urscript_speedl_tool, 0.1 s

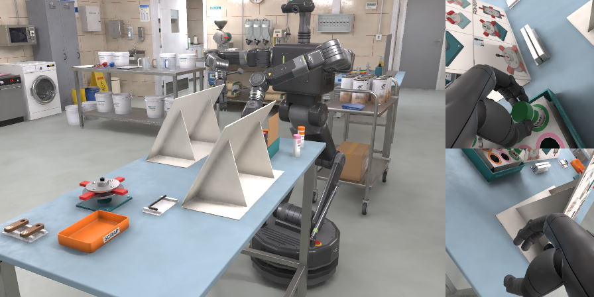R 0 389 1930, 0 100 0, -3 0 -100, 45, tips 15 17 124, 24 78 125, 6 77 125, -10 40 66, -22 39 60. L 98 422 1540, 0 100 0, 38 0 93, 23, tips 15 -27 124, 24 -65 125, 6 -65 125, -10 -43 56, -22 -42 51. Base. Camera 1380, 0 30 95, 100 1 0

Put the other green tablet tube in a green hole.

speedl(in_tool([0.000, 0.000, 0.000, 0.00, 0.00, 0.00]), a=5) # right
rq_move(134) # right
set_thumb([0.000, 0.000, 0.000]) # right
set_index([0.000, 0.000, 0.000]) # right
set_middle([0.000, 0.000, 0.000]) # right
set_ring([0.000, 0.000, 0.000]) # right
set_little([0.000, 0.000, 0.000]) # right
speedl(in_tool([-0.004, -0.007, 0.011, 0.00, 0.00, 0.00]), a=5) # left
rq_move(233) # left
set_thumb([-0.001, 0.010, 0.000]) # left
set_index([0.000, 0.000, 0.000]) # left
set_middle([0.000, 0.000, 0.000]) # left
set_ring([0.000, 0.000, 0.000]) # left
set_little([0.000, 0.000, 0.000]) # left
set_base([0.000, 0.000, 0.00])
